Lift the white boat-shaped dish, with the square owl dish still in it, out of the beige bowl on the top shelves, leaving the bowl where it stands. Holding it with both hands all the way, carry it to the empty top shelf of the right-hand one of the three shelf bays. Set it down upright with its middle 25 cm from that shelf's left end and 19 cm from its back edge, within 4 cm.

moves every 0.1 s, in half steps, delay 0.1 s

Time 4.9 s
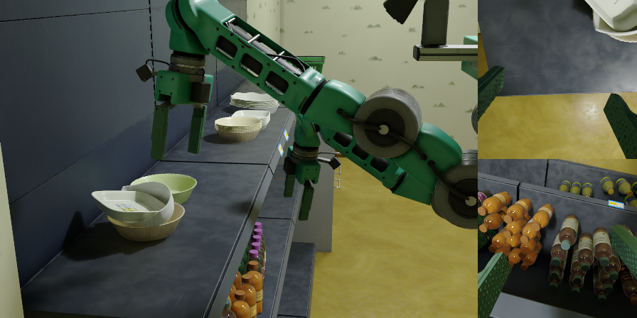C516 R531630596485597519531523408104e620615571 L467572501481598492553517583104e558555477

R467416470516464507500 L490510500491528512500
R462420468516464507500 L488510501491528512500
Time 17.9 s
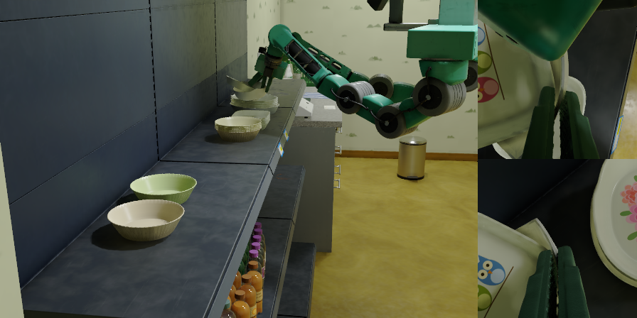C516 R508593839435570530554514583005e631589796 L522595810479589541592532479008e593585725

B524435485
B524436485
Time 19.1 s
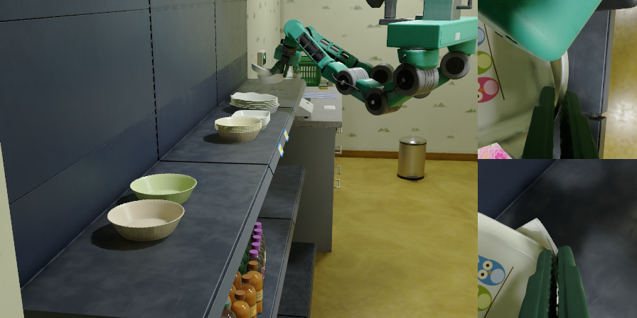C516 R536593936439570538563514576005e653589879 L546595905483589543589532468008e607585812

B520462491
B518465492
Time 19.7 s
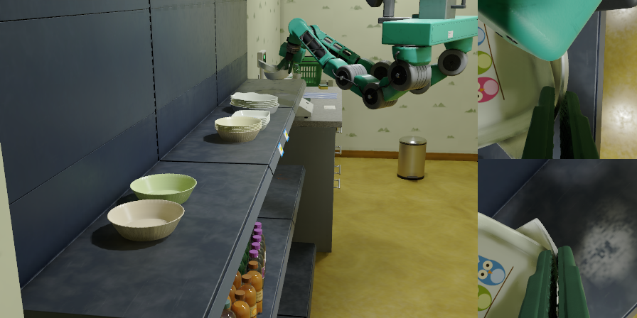C516 R544592963440570540566514574005e660589901 L554594933485589544588532465008e611585837

B499502495
B499501496
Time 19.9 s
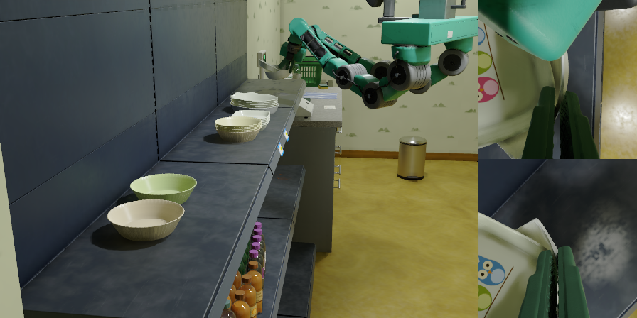C516 R545593963441570540566514573005e660589901 L555595932485589544588532465008e611585837

B500500496
hold
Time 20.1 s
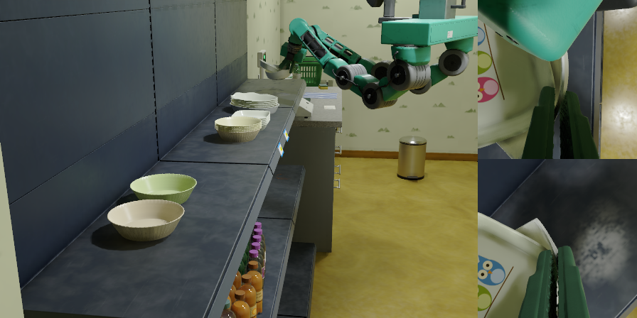C516 R546593964441570541567514573005e661589901 L555595933486589544588532464008e611585837

B501500498
hold
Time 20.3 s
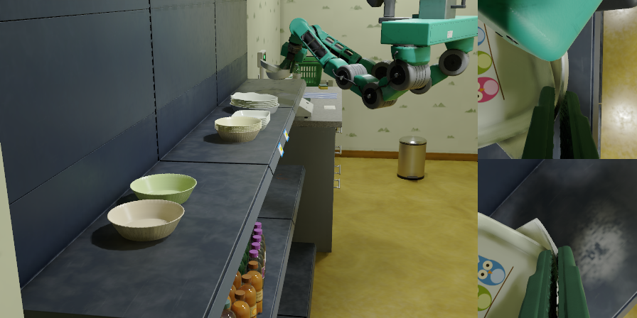C516 R546593964441570541567514573005e661589901 L555595933486589544588532464008e611585837

hold
hold
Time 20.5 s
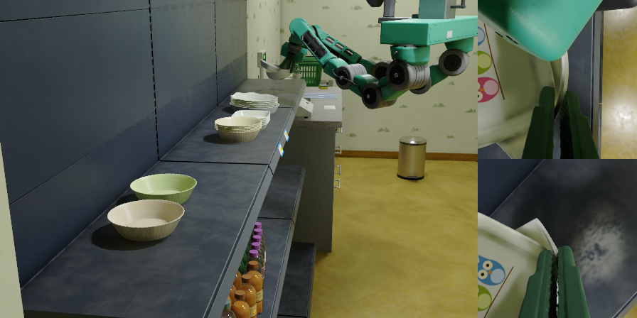C516 R546593964441570541567514573005e661589901 L555595933486589544588532464008e611585837

R492508506500502502500 L490506504500502502500
R483516513500502506500 L479516511500502506500
R471528521498506508500 L465528520500502510500
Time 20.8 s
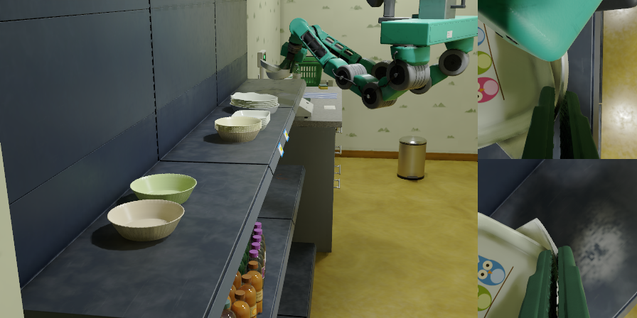C516 R546594965440569541567514573005e660589902 L555596934486589544587532462008e610584838

R463534526497508512500 L455534524501502514500
R457540530497508514500 L447540529501504516500
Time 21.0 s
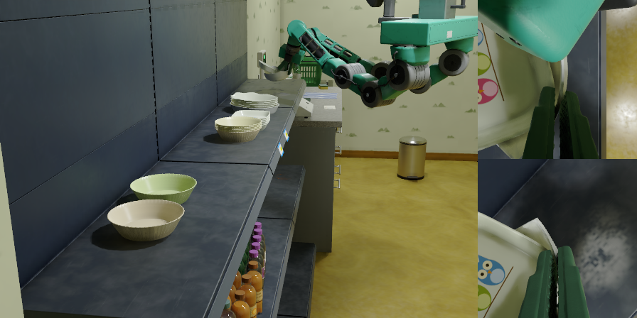C516 R542597967439567541567517572005e660589902 L551599936484589543585534461008e609584839

R456542534499508514500 L443542531501504516500
R457548532499508514500 L445548531501504516500
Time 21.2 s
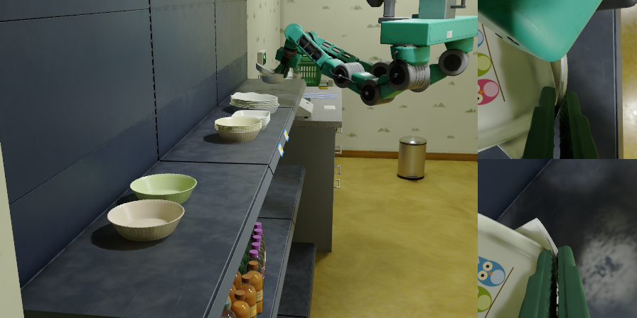C516 R538600970436565542568521571005e658589903 L546603939481588543583538459008e608582840

R461550528499508512500 L451550526501504516500
R475556519498506508500 L465556518
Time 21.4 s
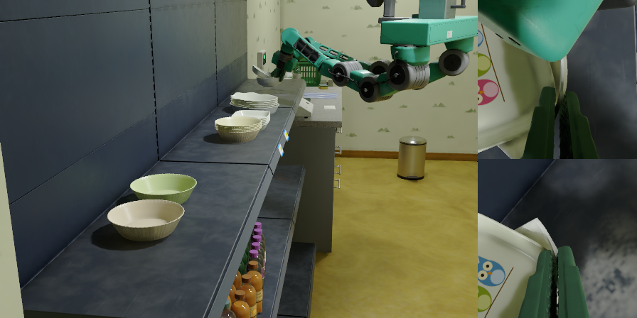C516 R534605973434562543568524569005e657588904 L541608942478588543580541456008e607581841

R486556511498506504500 L480556509
R496550504 L492548502502498504500
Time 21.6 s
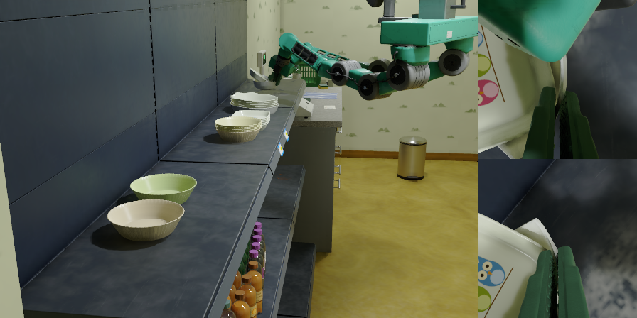C516 R531611975433560544568526568005e657588905 L538613943477587543578543455008e606583841

R500538500 L496536500
R502526502 L498524500
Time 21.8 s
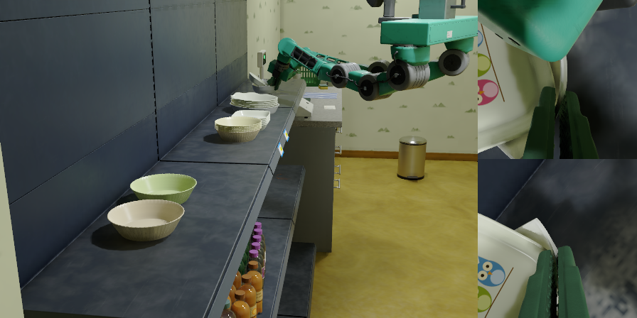C516 R531615975433560544568526568005e657590905 L538618943476587543578544455008e607586841

R500518502 L498516500
R500512502 L498510500
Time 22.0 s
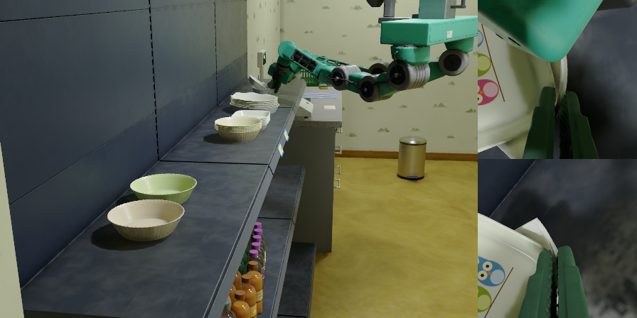C516 R531618975433560544568526568005e657591904 L538621943476587543578544455008e607587841

R500508502 L498506502
hold
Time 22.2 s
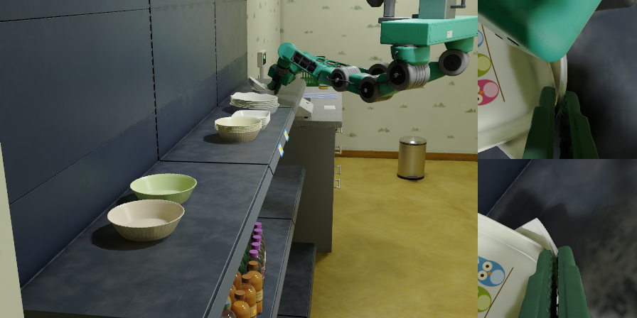C516 R531619975433560544568526568005e657591904 L538622943476587543578544455008e607588841

hold
L498502500
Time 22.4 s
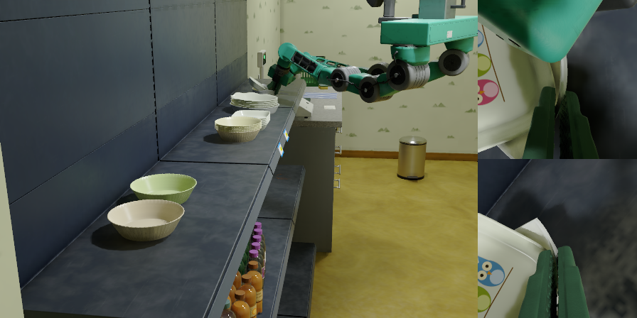C516 R531619975433560544568526568005e657591905 L538622943476587543578544455008e607587841

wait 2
R502502500498502500517 L498502500502498502515
hold
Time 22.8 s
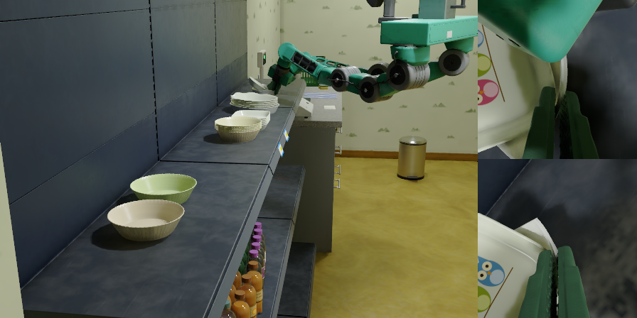C516 R531619975433560544568527568005e657592904 L538622943476587543578544455008e607588841

hold
hold
